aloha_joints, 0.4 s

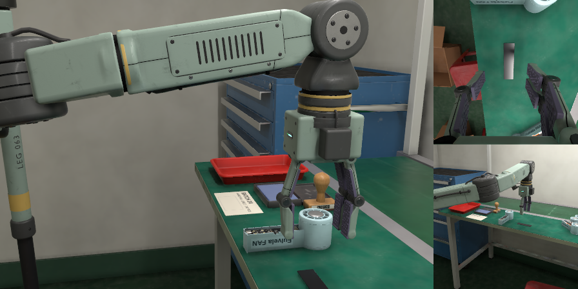R joints 24 102 -86 69 -80 99 -88, 829 123 848, -1 0 -100, 71 71 -1, 66. Torso joints 543. Camera 1022 -392 1088, -55 80 -24, 83 56 0
[0.420, 1.776, -1.493, 1.212, -1.392, 1.720, -1.541, 0.55, 0.543]

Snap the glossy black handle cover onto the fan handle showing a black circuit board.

[0.406, 1.767, -1.504, 1.197, -1.413, 1.701, -1.550, 0.55, 0.543]
